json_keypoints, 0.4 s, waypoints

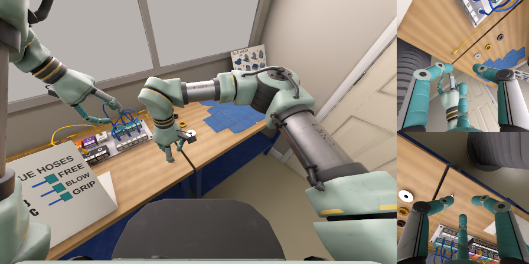R 397 97 165, 0 0 -100, -58 82 1, 40, tips 0 -28 147, 24 14 147, -24 14 147. L 456 282 308, 23 -34 -91, 92 38 9, 45, tips 0 30 147, 26 -15 147, -26 -15 147. Base. Head 0 46. Camera 103 -5 577, 70 0 -72, 0 -100 0
{"right": {"points": [397.2, 96.3, 284.7, 414.3, 72.4, 164.5, 379.5, 121.4, 164.8], "thumb": [0.0, -28.2, 146.9], "index": [24.2, 13.7, 146.6], "middle": [-24.4, 14.1, 146.7]}, "left": {"points": [428.0, 323.0, 417.3, 485.3, 294.3, 310.9, 425.9, 269.7, 305.0], "thumb": [0.0, 30.1, 147.0], "index": [26.4, -15.1, 146.9], "middle": [-26.3, -15.1, 146.9]}, "base": [0.0, 0.0, 0.000], "head": [0.001, 0.800]}

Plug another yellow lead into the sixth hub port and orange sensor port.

{"right": {"points": [401.0, 100.7, 282.7, 417.9, 76.2, 162.7, 383.1, 125.3, 162.8], "thumb": [0.0, -28.2, 146.8], "index": [23.9, 13.4, 146.6], "middle": [-24.4, 14.3, 146.6]}, "left": {"points": [432.4, 328.0, 414.4, 489.6, 298.9, 308.0, 430.1, 274.2, 302.4], "index": [26.5, -15.2, 146.8], "middle": [-26.4, -15.3, 146.9]}, "base": [-9.3, -6.1, -0.039]}
